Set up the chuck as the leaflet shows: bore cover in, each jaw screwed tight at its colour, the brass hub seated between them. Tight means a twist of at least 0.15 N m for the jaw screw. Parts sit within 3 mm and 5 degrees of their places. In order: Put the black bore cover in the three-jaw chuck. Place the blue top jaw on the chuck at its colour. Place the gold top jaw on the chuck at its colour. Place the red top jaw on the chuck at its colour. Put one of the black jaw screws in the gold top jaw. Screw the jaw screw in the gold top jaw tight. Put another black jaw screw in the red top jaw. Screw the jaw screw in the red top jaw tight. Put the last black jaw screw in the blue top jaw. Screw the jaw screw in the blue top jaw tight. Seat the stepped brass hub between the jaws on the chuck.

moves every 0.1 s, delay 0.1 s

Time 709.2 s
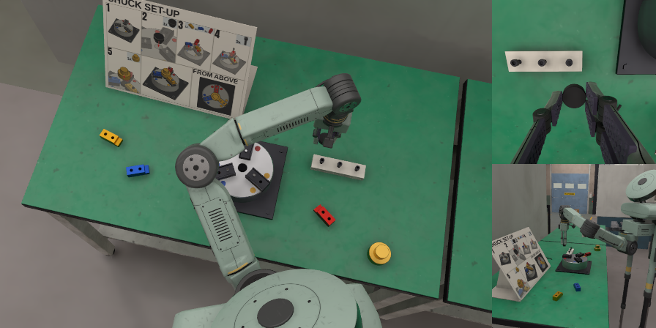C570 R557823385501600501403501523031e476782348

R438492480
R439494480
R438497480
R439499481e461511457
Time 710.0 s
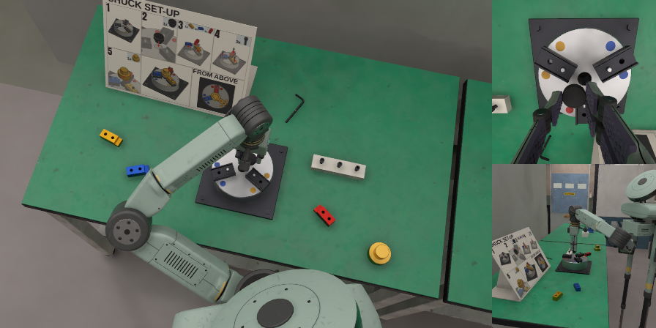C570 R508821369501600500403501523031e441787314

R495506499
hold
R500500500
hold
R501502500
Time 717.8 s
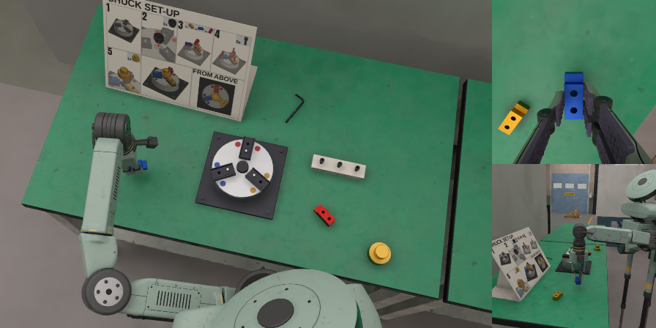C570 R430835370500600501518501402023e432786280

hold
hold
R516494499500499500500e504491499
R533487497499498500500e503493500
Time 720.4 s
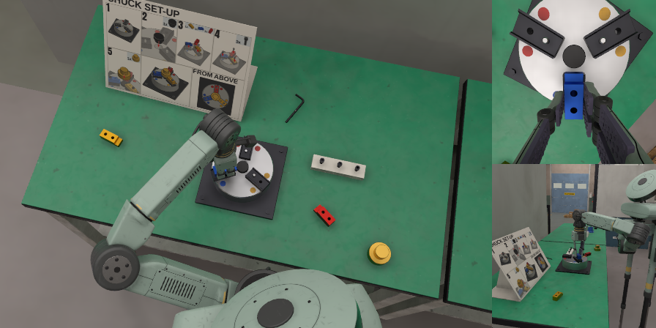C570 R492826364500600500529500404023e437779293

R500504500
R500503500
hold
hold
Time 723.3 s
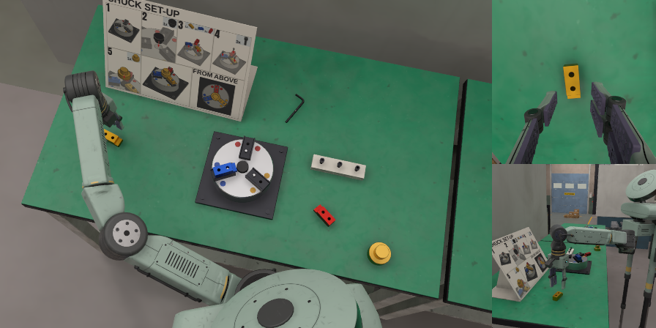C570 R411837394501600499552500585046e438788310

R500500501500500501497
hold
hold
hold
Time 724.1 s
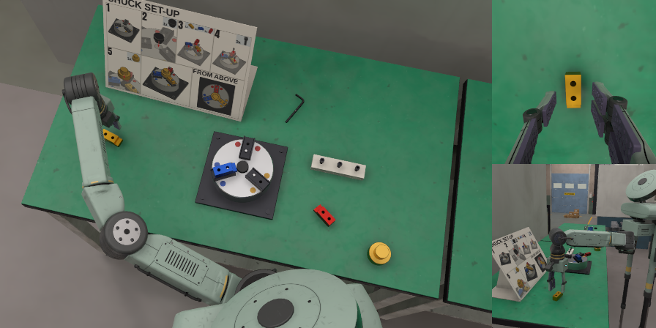C570 R409840395500600500548500588048e438789310

R500517500
R500513499
R500508499
R500503500
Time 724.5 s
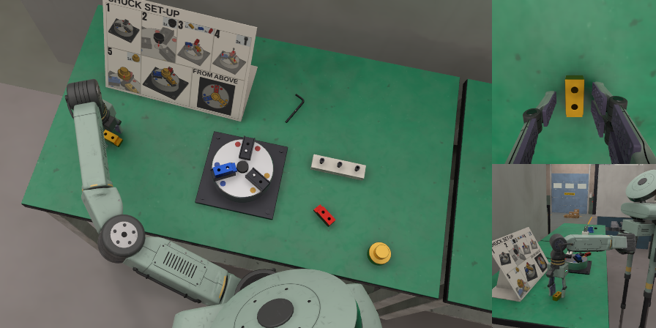C570 R409846395500600500547500588048e437791309

hold
hold
R500500500500500500460
R500500500500500500460
R500500500500500500460
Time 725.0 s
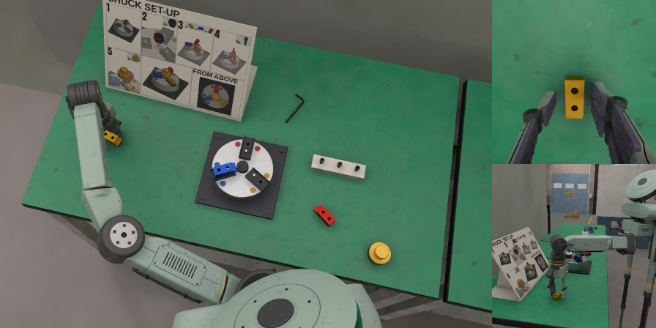C570 R409846395500600500547500588047e436792308

R500500500500500500460
R500500500500500500464
hold
hold
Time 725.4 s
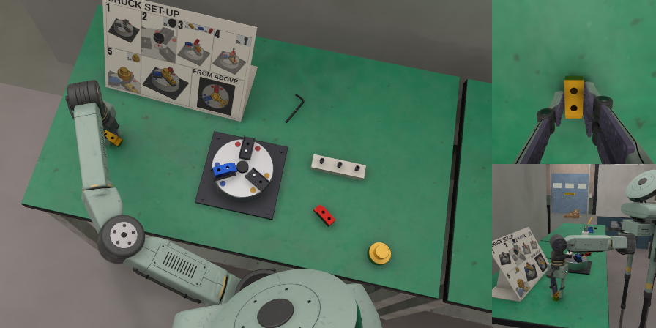C570 R409846395500600500547500588024e436792308

hold
hold
hold
R500494500
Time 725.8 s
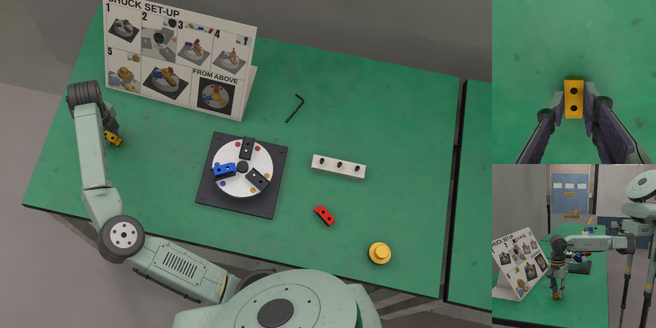C570 R409846395500600500547500588023e436792308

R500484500
R500474500
R500467500
R500472500
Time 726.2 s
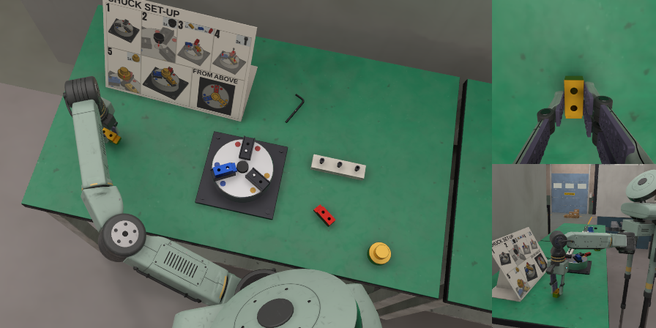C570 R409840395500600500547500588023e438789309

R501486500
hold
hold
hold
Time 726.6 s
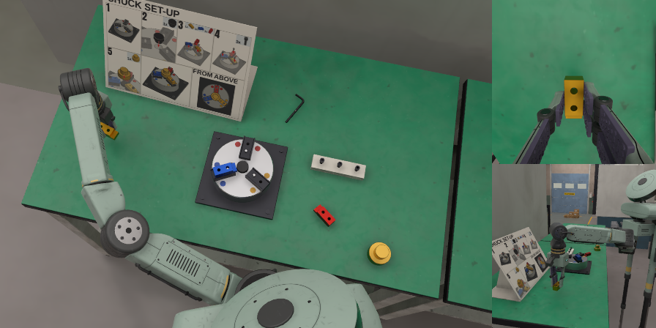C570 R409833395500600500547500588023e439786310

R517496494500516500500
R536491488500532500500
R551486482500545500500
R556485480499550499500
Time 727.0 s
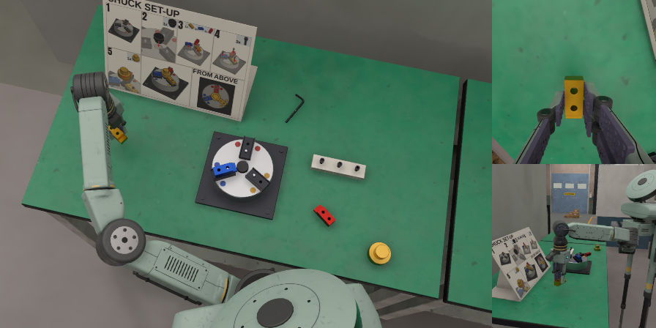C570 R419831391499600501572500570023e438784305

R559485480499553499500
R561484479499555499500
R561484479499554499500
R561485479499554499500
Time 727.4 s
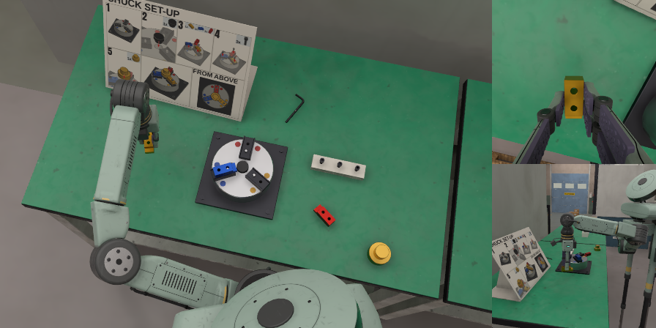C570 R445824383499600501600501498023e437780295

R560487480499554499500
R560488480499554499500
R561491479499555499500
R561494479499555499500
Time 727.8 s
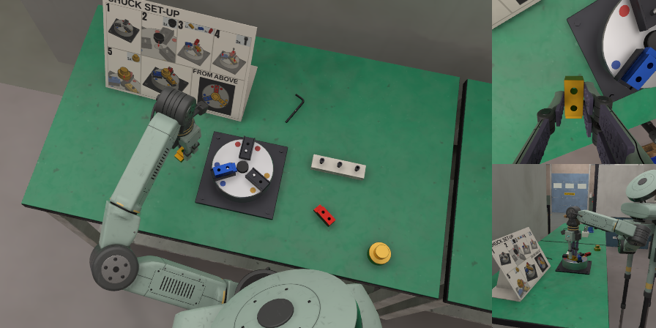C570 R470819374499600501569501428023e436781293

R563497479499556499500
R562499479499555499500
R561500479499556499500e508508533
R560503479499556499500e512498529
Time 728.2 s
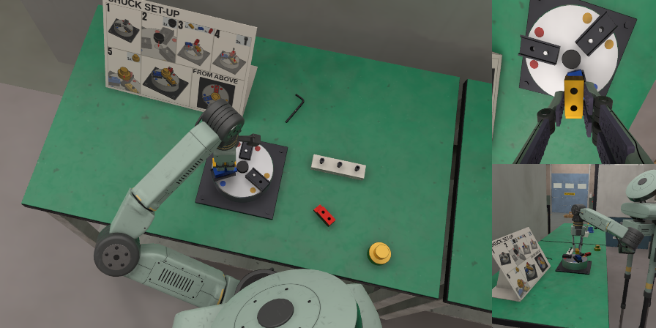C570 R496818365499600501494501400023e436786302

R546512484499549499500e510503526
R530520490499540499500
R515516496499524499500
R505506499
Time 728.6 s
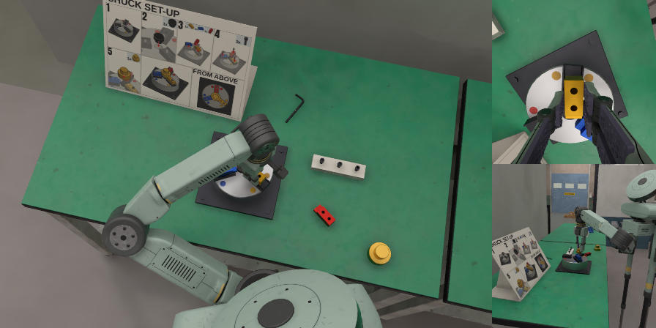C570 R513823359500600500434500425023e440788313

R501500499
hold
hold
R501500500
R501501500
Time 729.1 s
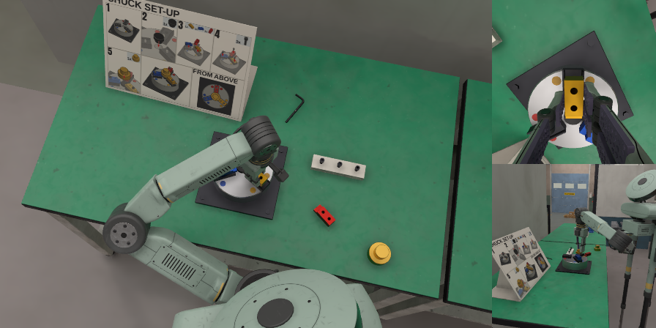C570 R514824359500600500432500426023e440790315

R501504500
R500506500
R500506500
R500506500
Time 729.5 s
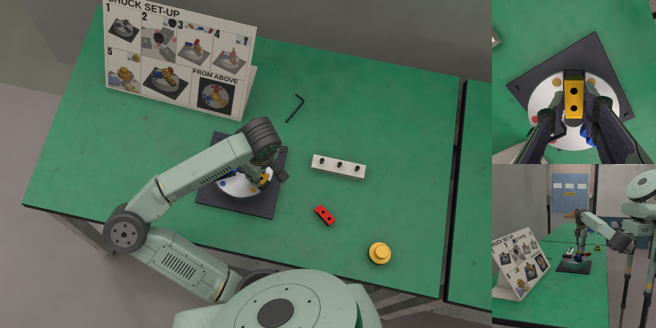C570 R514825359500600500432500426023e440791315

R500505500e499498496
R500503500e499494494
Re499495495
hold
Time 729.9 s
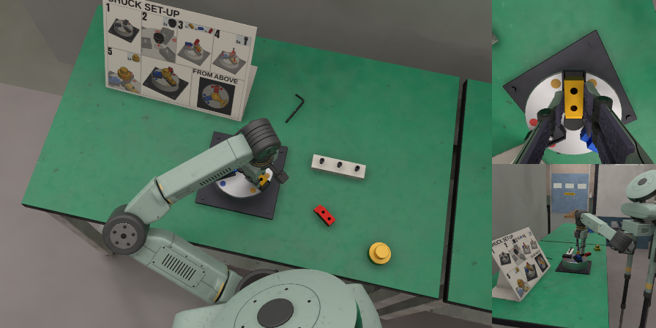C570 R514827359500600500432500426023e440790314

hold
hold
R500501500500500500514
R500501500500500500511
hold
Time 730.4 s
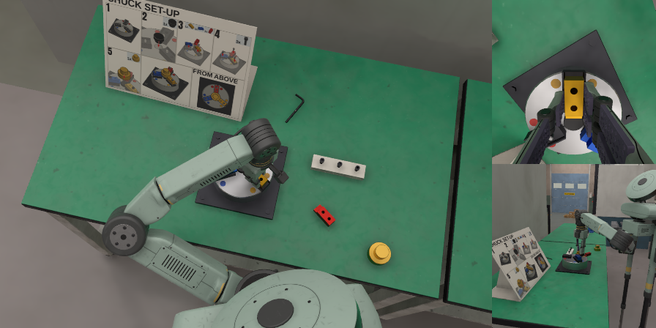C570 R514827359500600500432500426024e440789313

hold
hold
hold
R500495500
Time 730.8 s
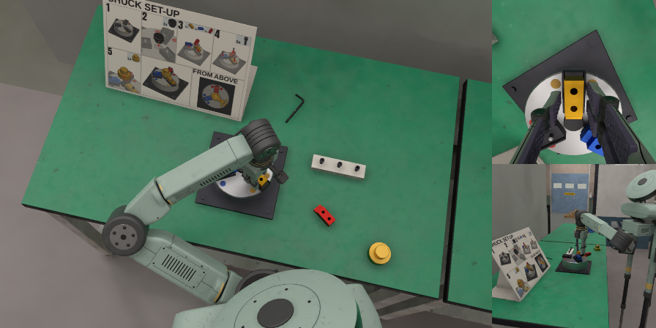C570 R514828359500600500432500426035e440789313

R500486500
R508480496500501500505
R521480491500502500500
R535487485500503500506
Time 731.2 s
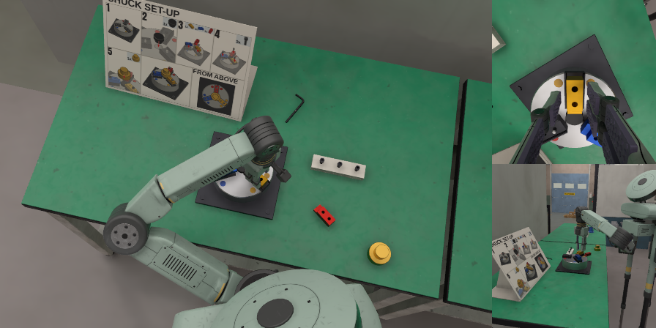C570 R516822358500600500432500427037e441787314

R549497478500504500500
R556509474500504500503
R556518474500504499500e530496538
R554524475500504499503e534512549
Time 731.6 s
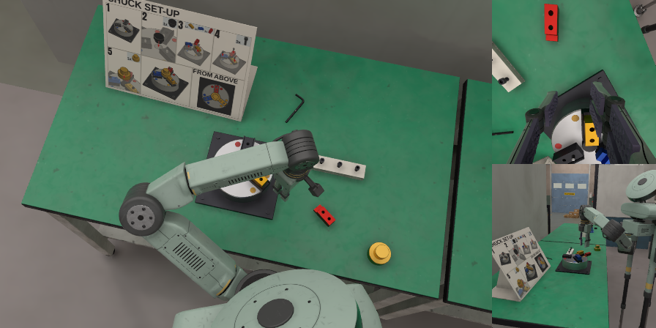C570 R537822349499600500428500431044e450779323

R552529476500504499500e539513548
R546531479499504499500e538512540
R536531484e533517534
R522524490500501499500e521516523
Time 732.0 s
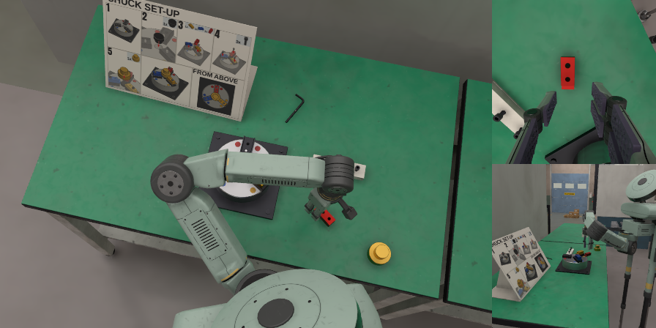C570 R557834339499600500424499435047e466782342

R510512495
R502503498500500499504
R500500500
hold
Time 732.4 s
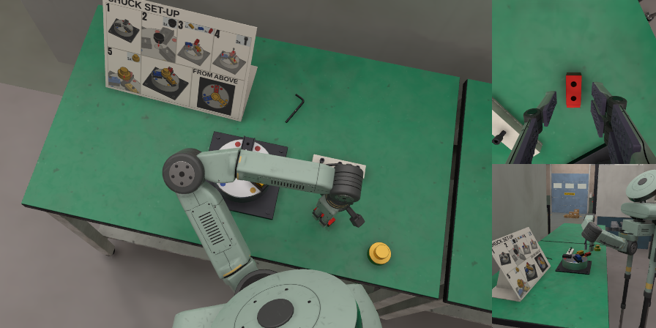C570 R561838337500600500424500435048e472786348

hold
R500500500500500500497
hold
hold
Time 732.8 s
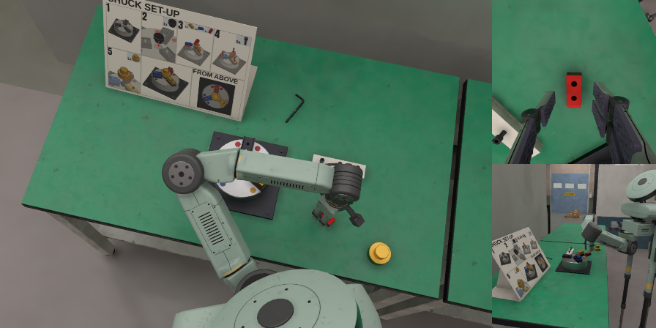C570 R561838337500600500424500435049e472786347

hold
R499506500
R499512501
R500516501
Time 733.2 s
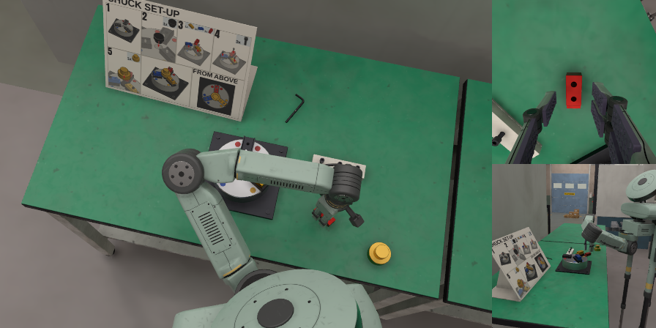C570 R561840337500600500424500435048e472786348

R500516500
R500512500
R500507500500501500500
R500504500
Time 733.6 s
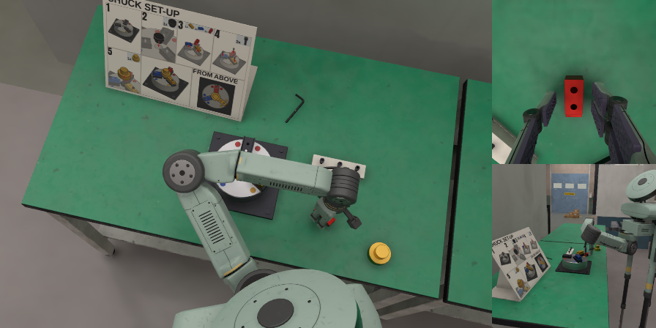C570 R561846338500600500424500435048e472789349

hold
hold
R500499500500500500460
R500499500500500500460
R500500500500500500460
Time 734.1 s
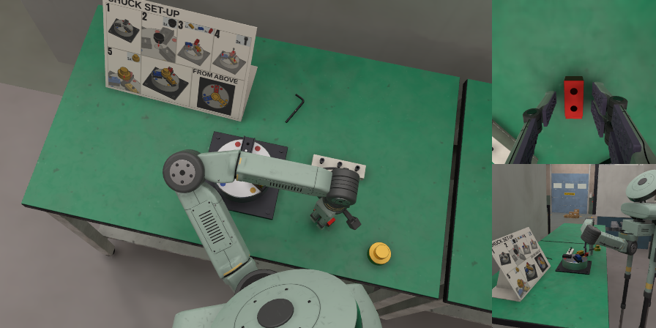C570 R561846338500600500423500436047e472789349

R500500500500500500460
R500500500500500500465
hold
hold
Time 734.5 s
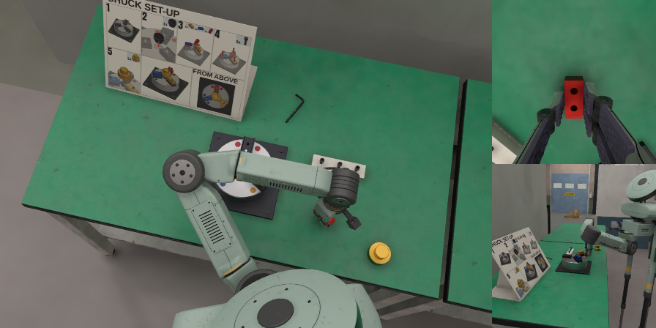C570 R561846338500600500423500436024e472789349

hold
R500498500
R500490500
R500479500
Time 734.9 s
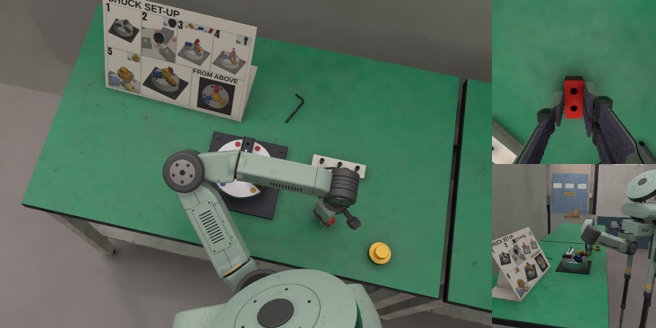C570 R561846338500600500423500436023e472789349

R500471500
R500468500
R500478500
hold
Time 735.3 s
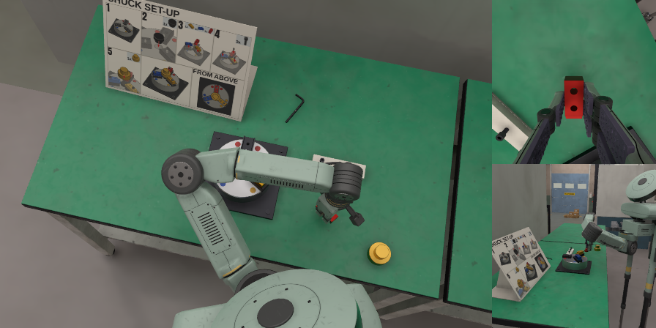C570 R561835338500600500423500436023e472785347

hold
hold
R489493509500487500500
R477485519500473500500
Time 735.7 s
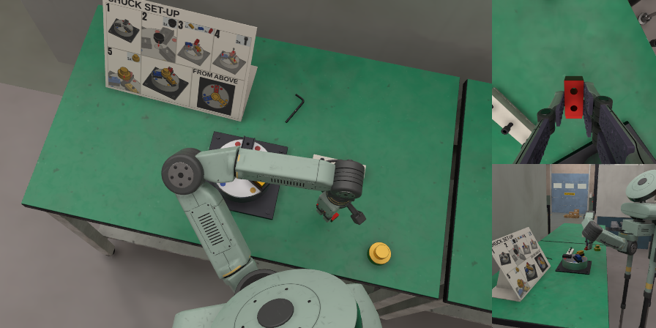C570 R561833338500600500423500436023e472784347

R467479526500462500500
R462477530500457500500
R460477532500455500500e473493470
R458479533500453501500e477499475
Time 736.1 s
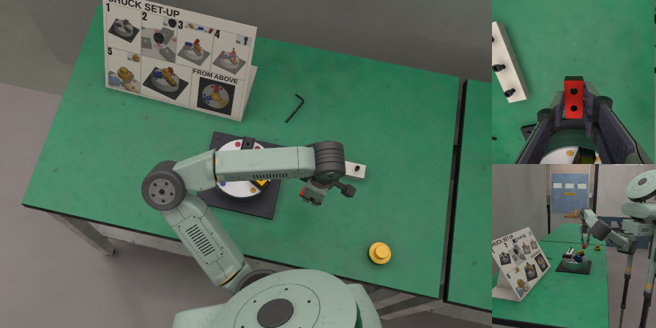C570 R549825348501600500464500407023e460780335

R458485534500452501500e481495474
R457490535500451501500
R457494535501451501500e486498480
R456497535501450501500e488502484
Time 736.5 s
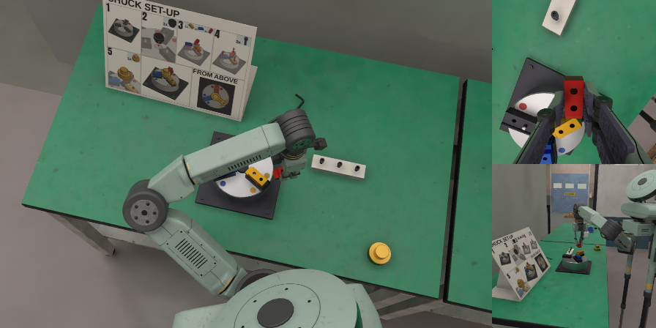C570 R530818362501600499534499406023e451778323

R457501534500451501500e492497484
R459503533500452501500e493503491
R471512524501461501500e493510498
R482521515501471501500
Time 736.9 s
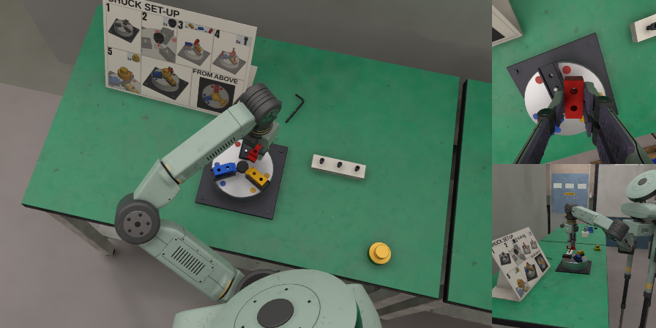C570 R512818376501600499588499452023e447778318

R493516507501485501500
hold
R500500500500500500500
hold
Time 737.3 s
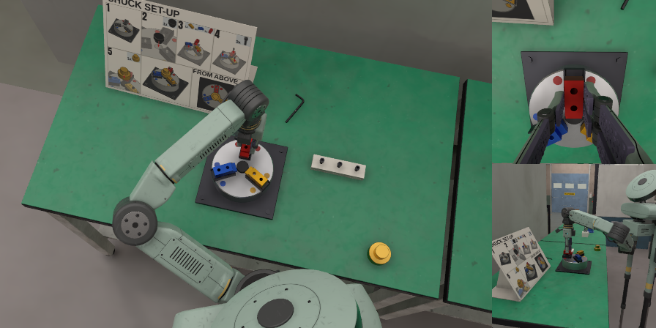C570 R507824381500600500598500478023e446780317

R500500500
R500501500
R500502500
R500504500
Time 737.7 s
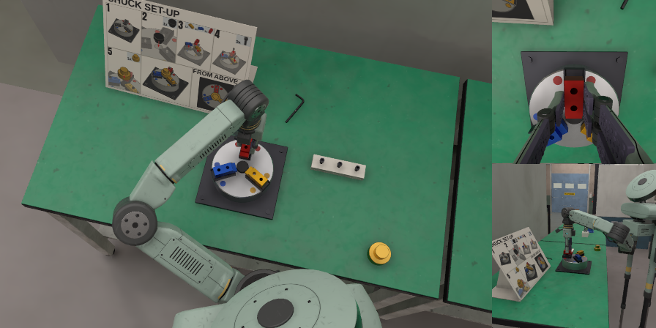C570 R507824381500600500598500478023e446781317

R501505500
R501506500
R500506500
R500505500
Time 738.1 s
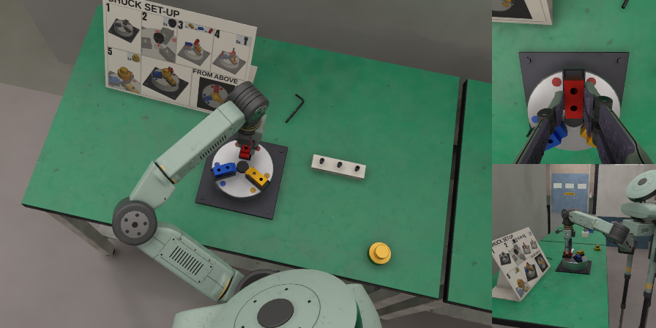C570 R507826381500600500598500478023e445781317

R500503500
hold
hold
R500501500500500500514
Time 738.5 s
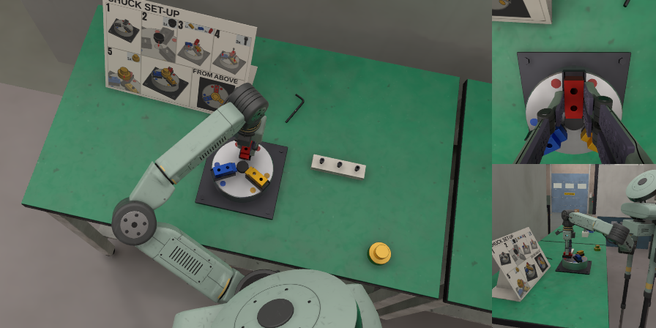C570 R507827381500600500598500478023e445782317

R500501500500500500511
hold
hold
R500495500
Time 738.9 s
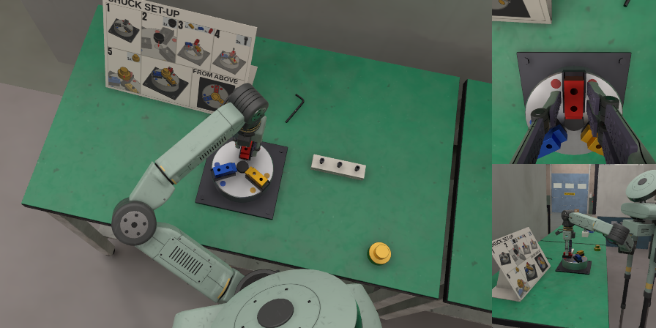C570 R507828381500600500598500478035e445782317

R500486500
R508480499500495500500
R522479498500487500500e512491512
R539486496500477500503e517495522
